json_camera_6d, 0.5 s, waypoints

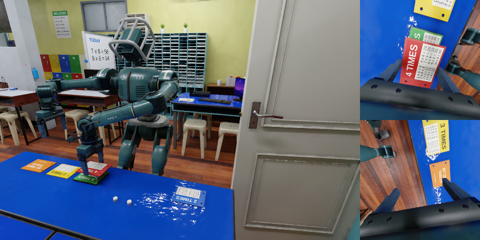R -660 59 942, -1 94 34, -25 32 -91, 110. L -393 211 816, -2 94 33, 25 -32 91, 89. Base. Camera 540, 1 -94 -33
{"right": {"position": [-0.660, 0.059, 0.942], "rotation": [0.967, 0.098, -0.234, -0.254, 0.321, -0.912], "gripper": 0.110}, "left": {"position": [-0.393, 0.211, 0.816], "rotation": [-0.968, -0.098, 0.232, 0.251, -0.318, 0.914], "gripper": 0.089}, "base": [0.000, 0.000, 0.000]}

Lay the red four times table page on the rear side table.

{"right": {"position": [-0.660, 0.059, 0.942], "rotation": [0.967, 0.098, -0.234, -0.254, 0.321, -0.912], "gripper": 0.110}, "left": {"position": [-0.204, 0.235, 0.773], "rotation": [-0.968, -0.096, 0.230, 0.249, -0.320, 0.914], "gripper": 0.084}, "base": [0.000, 0.000, 0.000]}
